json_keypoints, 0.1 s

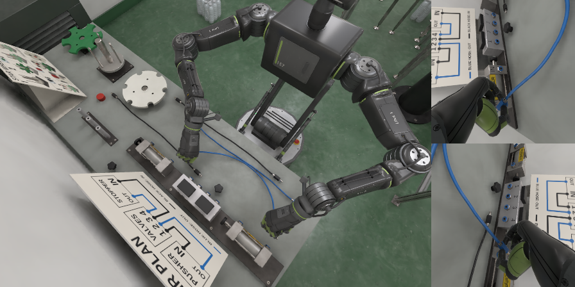R 629 -116 74, 43 -40 -81, 56 82 -11, 4, tips 18 33 106, 18 58 108, 6 46 62, -10 43 55, -23 43 51. L 623 326 76, 41 41 -81, -59 80 11, 3, tips 18 -34 106, 18 -58 108, 6 -45 62, -10 -44 55, -22 -42 50. Base. Camera 750 200 885, -28 -28 -92, -66 75 -3
{"right": {"points": [577.5, -68.0, 171.4, 622.3, -125.4, 75.3, 635.5, -105.9, 72.7], "thumb": [17.9, 33.4, 106.4], "index": [18.2, 58.4, 108.0], "middle": [6.4, 45.7, 62.3], "ring": [-10.3, 43.4, 55.0], "little": [-22.6, 42.6, 50.6]}, "left": {"points": [574.1, 276.6, 173.3, 616.5, 335.3, 77.0, 629.8, 317.3, 74.5], "thumb": [17.8, -34.2, 105.8], "index": [18.3, -58.1, 107.8], "middle": [6.3, -45.4, 62.1], "ring": [-10.2, -43.5, 55.4], "little": [-21.8, -41.7, 50.2]}, "base": [0.0, 0.0, 0.000]}

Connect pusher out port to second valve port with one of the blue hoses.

{"right": {"points": [578.1, -26.5, 173.3, 627.4, -75.2, 74.8, 636.0, -57.3, 72.3], "thumb": [18.5, 44.4, 100.5], "index": [20.4, 47.0, 102.1], "middle": [6.4, 45.7, 62.4], "ring": [-10.4, 43.6, 54.8], "little": [-22.3, 42.5, 50.8]}, "left": {"points": [576.4, 292.4, 175.7, 624.1, 342.3, 77.1, 633.4, 324.7, 74.7], "thumb": [20.2, -54.2, 93.6], "index": [22.5, -38.0, 93.7], "middle": [6.3, -46.2, 61.9], "ring": [-10.5, -43.0, 55.1], "little": [-21.3, -41.7, 50.2]}}
